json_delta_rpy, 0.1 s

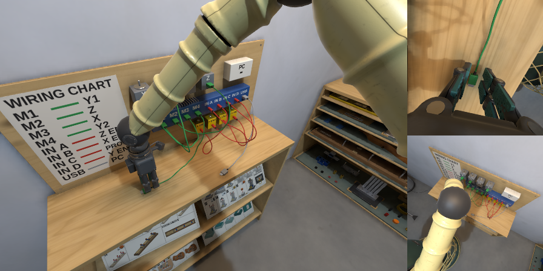R 710 38 843, 0 0 -100, -100 0 0, 28. Camera 278 96 1387, 64 -42 -64, -55 -84 1

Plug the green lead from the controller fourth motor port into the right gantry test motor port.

{"arm": {"position": {"x": 0.6, "y": 0.4, "z": -5.5}}}
